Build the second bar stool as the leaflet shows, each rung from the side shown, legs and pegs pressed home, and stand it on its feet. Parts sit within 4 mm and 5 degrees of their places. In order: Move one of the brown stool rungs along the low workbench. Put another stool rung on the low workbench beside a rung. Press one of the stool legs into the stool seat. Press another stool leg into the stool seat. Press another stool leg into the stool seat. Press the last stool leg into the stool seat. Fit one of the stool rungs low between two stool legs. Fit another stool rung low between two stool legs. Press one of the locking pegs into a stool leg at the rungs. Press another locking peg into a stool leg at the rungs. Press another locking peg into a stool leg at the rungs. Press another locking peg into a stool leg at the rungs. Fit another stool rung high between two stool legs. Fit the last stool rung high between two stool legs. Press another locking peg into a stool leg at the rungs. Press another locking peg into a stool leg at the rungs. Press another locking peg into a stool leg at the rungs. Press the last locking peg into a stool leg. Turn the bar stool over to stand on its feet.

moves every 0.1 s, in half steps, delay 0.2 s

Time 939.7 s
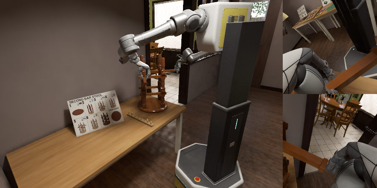C523 R585614669472596498495500600044t514521634i525581635m506581635r488581631e688552653 L502603583499600501400499496014t515468634i525438635m506438635r489439631e481528506

R492498497500498511500i501500501 Lt496471489
R492498497500498508500 Lt496471489
R493498498500500508500 Lt496471489
R492498500500500508500e499502499 Lt496471489
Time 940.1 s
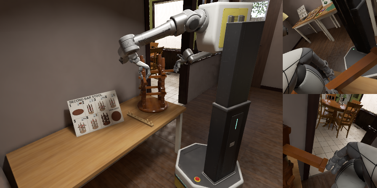C523 R582614669466594498494500600044t514521634i525581636m506581635r488581631e689554651 L502603583499600501400499496014t515468634i525438635m506438635r489439631e481528506

R493500498500500508500e499502499 Lt495471489
R493500498500500508500i500500499e499504496 Lt495471489r500503499
R493498498500500508500e500506494 Lt495471489
R497494500500500506500e501502499 Lt495471489
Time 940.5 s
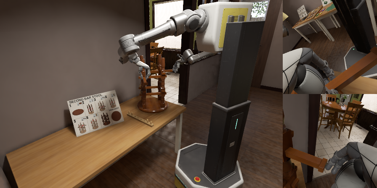C523 R580614669460591498494500600044t514521634i525581635m506581635r488581631e689555651 L502603583499600501400499496014t515468634i525438635m506438635r489439631e481528506

R503490500e501498501 Lt495471489
R506486500e501494504 Lt495471489
R503486500e500494506 Lt495471489
R501486499e497494506 Lt495471489
